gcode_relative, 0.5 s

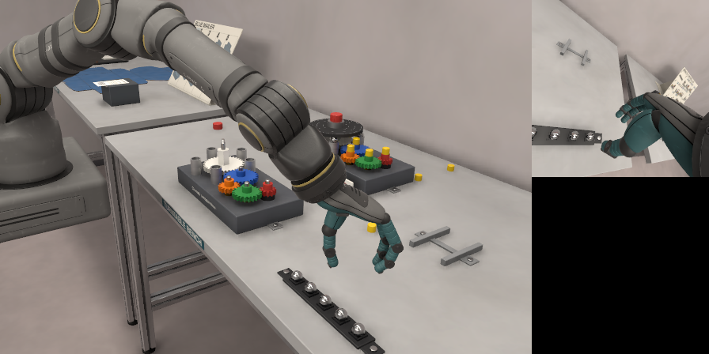R 376 -533 124, 0 0 -100, 84 -55 0, 43, tips 13 11 104, 18 67 105, 3 68 105. Base. Camera 15 -911 457, 47 79 -40, 86 -52 0

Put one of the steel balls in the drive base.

G91 G1 X3.7 Y-4.8 Z-49.6 A0.0 B0.0 C0.0 S35.6
M100 (thumb) -0.4 4.5 0.1
M100 (index) -0.4 -3.9 0.1
M100 (middle) 0.0 -2.2 0.0
